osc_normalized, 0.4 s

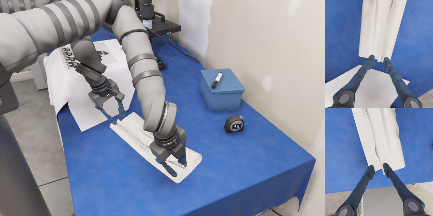R 403 -439 56, 30 -1 -96, 96 -3 30, 28. L 414 -101 56, 29 -1 -96, -96 3 -29, 28. Camera 7 -785 664, 56 59 -59, 73 -69 1

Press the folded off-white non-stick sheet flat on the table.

[0.025, -0.002, 0.172, 0.005, 0.323, -0.001, 0.56, 0.023, 0.004, 0.170, 0.010, 0.324, 0.003, 0.54]
